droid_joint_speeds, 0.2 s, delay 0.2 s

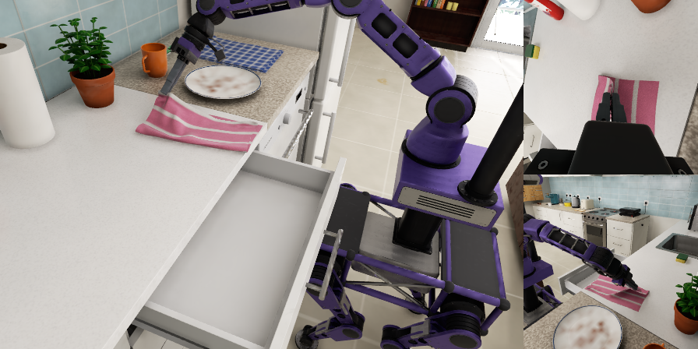R joints 8 52 26 57 19 53 -7, 729 192 998, 27 60 -75, 15 -80 -58, 2. Torso joints 66. Camera 191 965 1462, 24 -74 -63, -93 -35 6

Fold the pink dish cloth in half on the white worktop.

[0.23, 0.04, 0.26, 0.12, 0.28, -0.03, -0.18, 1.00, 0.000]
